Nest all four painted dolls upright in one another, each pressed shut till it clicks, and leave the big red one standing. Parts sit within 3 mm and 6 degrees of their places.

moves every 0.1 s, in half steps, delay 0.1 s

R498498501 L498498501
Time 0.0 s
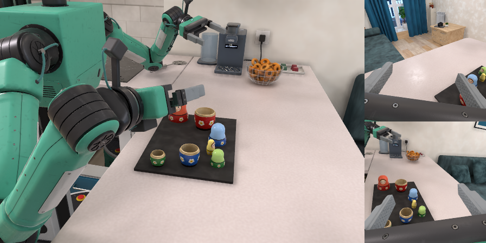C526 R499552385554515583582469452110e416615361 L532548527572520434431523431110e462598628

Le497480517
Le490448540
Le487428552
L497500502e485424550
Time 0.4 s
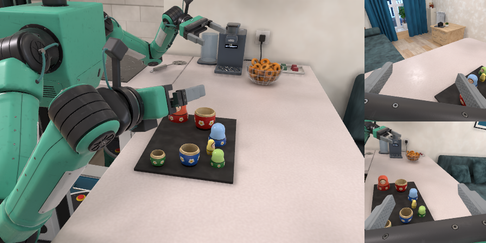C526 R499552385554515583582469452110e416615361 L532548527573520434431523431110e462593631

L497500502e485426543
Le487430535
Le488434529
Le491440523
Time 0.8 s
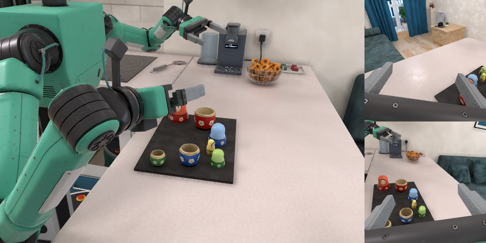C526 R499552385554515583582469452110e416615361 L532548527573520434431524431110e459577641

L498500504e491444518
Le491450516
Le493454512
Le496456508
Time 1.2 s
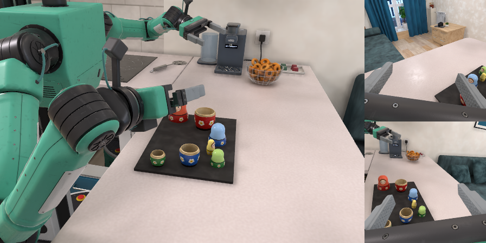C526 R499552385554515583582469452110e416615361 L532549527573520434431524431110e456565645

Le496460508
L498498501498500501500e498464504
Le496464505
Le496466505
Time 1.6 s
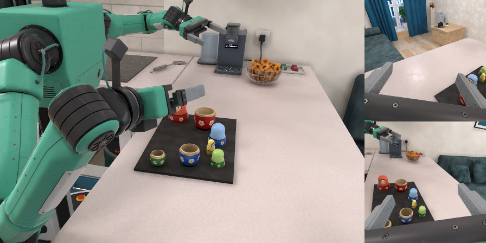C526 R499552385554515583582469452110e416615360 L532548527573520434431523431110e455556647

hold
hold
hold
L497500499500500500460
L496504486501500502460e519498489
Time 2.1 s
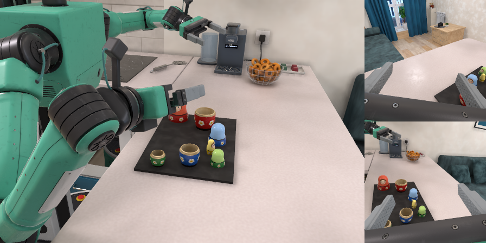C526 R499552385554515583582469452110e416615361 L532548527572520434431523431110e454552648

L495510467503500505460e542500477
L495518441504500507460e570508461
L493528421506498508475e594514442
L494534408508498512500
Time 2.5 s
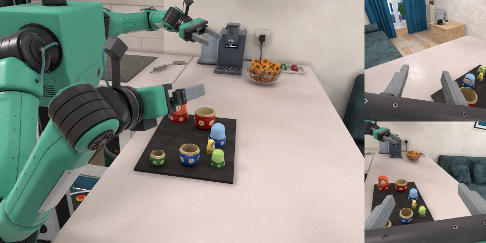C526 R499551385554515583582469452110e416615361 L531551520572523434430522432046e462552644

L494534403509498513500
L491536403509498513500
L489538404510500515500e592508400
L491540407510500515500e581502401
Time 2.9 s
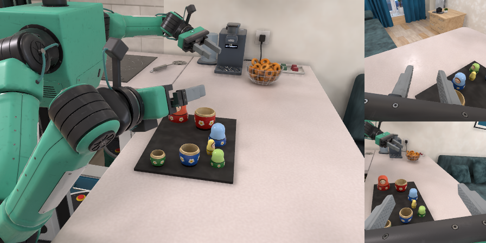C526 R500552385554515583582469452110e416615361 L531559500570534437429520432042e485556626

L491542410511498517500e572504392
L490544408512498518500e566506386
L490546408512498518500e557504390
L491548410513498520500e547502387
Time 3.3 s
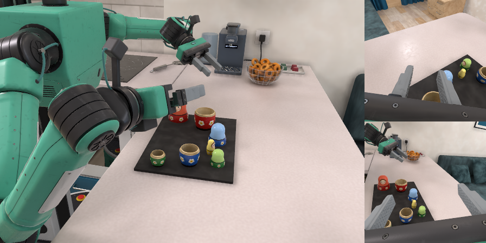C526 R499552385554515583582469452110e416615361 L529568479565548441428516433042e501557603

L490550413513498523500e538502391
L490554416514498524500
L489558418516498528500
L488558424518496527500
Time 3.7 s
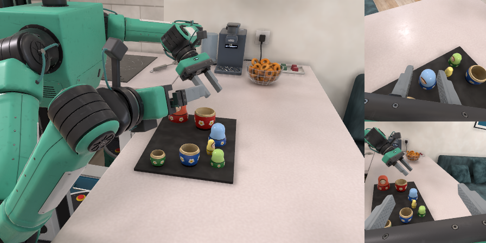C526 R499552385554515583582469452110e416615361 L528580459557564448427510433042e510558579

L490558430518496527500
L489554440516498528500
L490548452515498526500
L491536465511498519500
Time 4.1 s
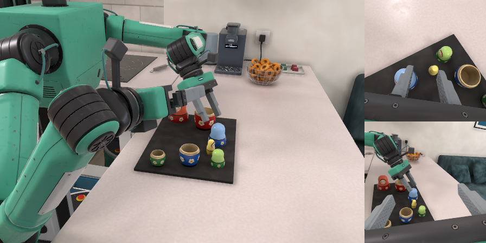C526 R499552384554515583582469452110e416615361 L526593443542581459427504432042e512560558

L494522480508498512500
L496510493504500507500
hold
hold
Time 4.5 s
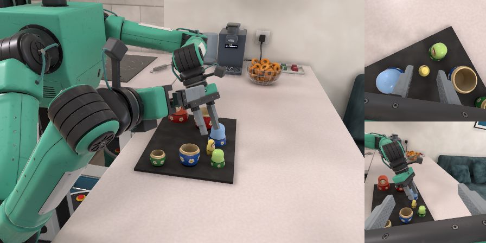C526 R499552385554515583582469452110e416615361 L525599437534587465427500431042e512562550

hold
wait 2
L498496504
hold
hold
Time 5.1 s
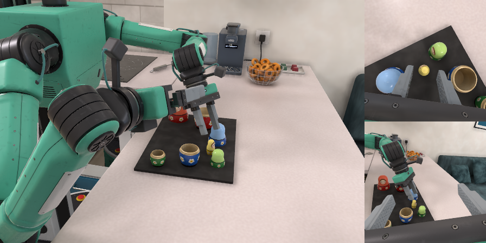C526 R499552385554515583582469452110e416615361 L525599438533587465427500432042e512562550

hold
L502510499
L504520495
L504528492
L504528495
